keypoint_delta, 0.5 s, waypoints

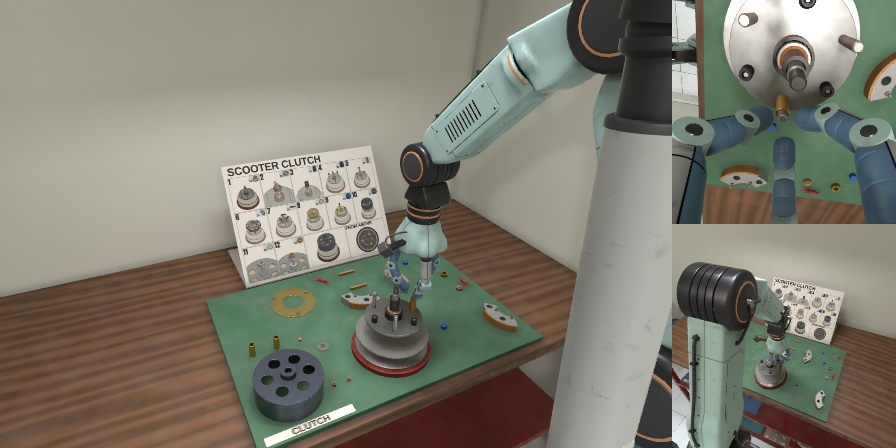R 158 503 680, 0 100 0, -13 0 99, 20, tips 0 -18 146, 15 9 146, -15 9 147. Base. Camera 654, 1 48 88, 100 -1 0

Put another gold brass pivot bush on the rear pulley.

R418453491500499494498499503t500498500i502501500m498501499 B500500500
